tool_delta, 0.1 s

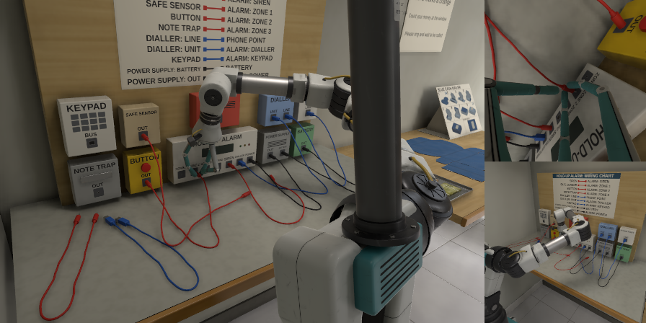R -115 443 945, -18 95 27, -53 -32 78, 15, tips 0 -19 167, 10 5 201, -10 4 201. Base. Camera 495, 2 39 92, 100 -5 0

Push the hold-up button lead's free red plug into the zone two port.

R500508502500500500486t500500500i487499496m513499496 B500500500
